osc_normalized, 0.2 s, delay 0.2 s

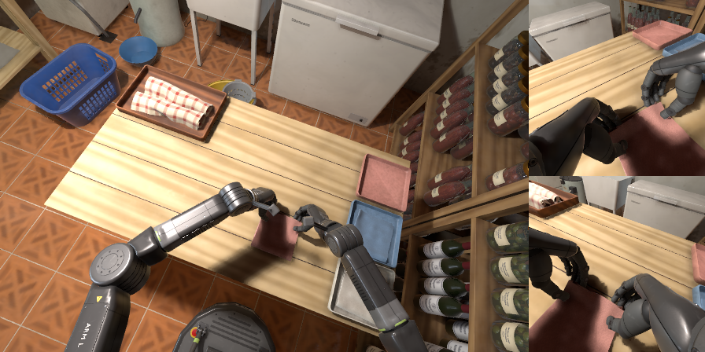R 610 -35 27, -25 39 -89, 97 12 -22, 24, tips 15 27 125, 21 66 125, 4 67 126, -12 67 121, -27 69 109. L 605 64 26, -26 -37 -89, -97 14 22, 24, tips 15 -27 124, 21 -66 126, 4 -67 125, -13 -66 121, -28 -69 109. Base. Camera 377 81 858, 39 5 -92, 35 -93 9

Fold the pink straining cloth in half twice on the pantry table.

[0.082, -0.007, 0.016, -0.002, -0.127, -0.011, 0.50, 0.000, 0.000, 0.000, 0.000, 0.000, 0.000, 0.000, 0.000, 0.000, 0.000, 0.000, 0.000, 0.000, 0.000, 0.000, 0.084, -0.001, 0.016, 0.000, -0.127, -0.002, 0.48, 0.000, 0.000, 0.000, 0.000, 0.000, 0.000, 0.000, 0.000, 0.000, 0.000, 0.000, 0.000, 0.000, 0.000, 0.000, 0.000, 0.000, 0.000]
